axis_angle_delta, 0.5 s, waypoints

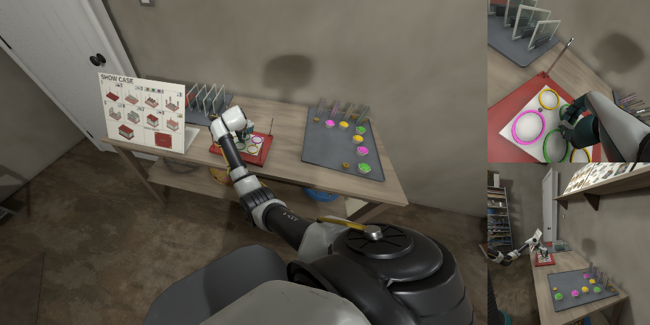R 620 -308 52, 0 -6 -100, 73 -68 4, 8, tips 15 36 124, 23 59 125, 6 58 125, -10 42 57, -22 42 52. Base. Camera 92 -39 588, 56 -30 -77, -45 -89 3

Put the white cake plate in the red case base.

position: -0.1 0.0 -0.3; gripper: 1.8; thumb: 0.0 -0.6 0.0; index: 0.0 0.6 0.0; middle: 0.0 0.7 0.0; ring: 0.0 0.0 0.1; little: 0.0 0.0 0.1
base: 0.0 0.0 0.0
